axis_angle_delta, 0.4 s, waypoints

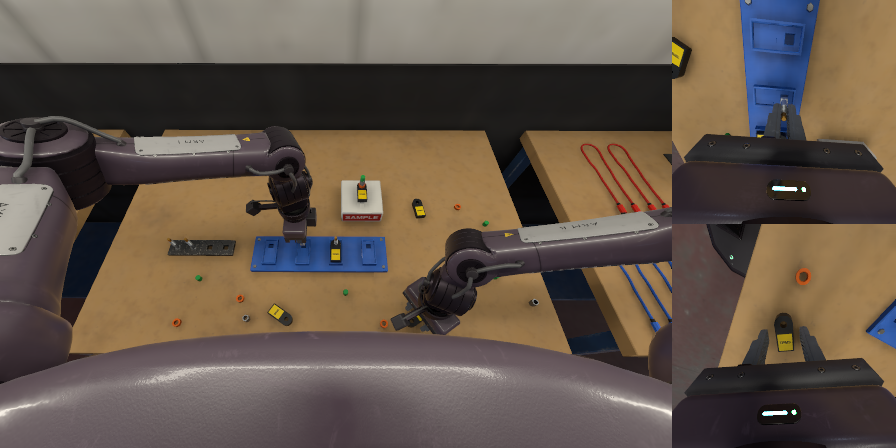R 258 -195 34, 0 0 -100, 85 53 0, 44. L 450 90 77, 0 0 -100, 100 0 0, 8. Base. Head 0 60. Camera 123 -1 702, 50 0 -86, 0 -100 0

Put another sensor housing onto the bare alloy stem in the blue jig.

right position: 0.0 -0.1 -1.5; gripper: 0.4
left position: 0.1 -0.1 -1.0; rotation: -0.06 0.51 0.86 0.1; gripper: 0.0
base: 0.0 0.0 0.0
head: 0.1 -0.1
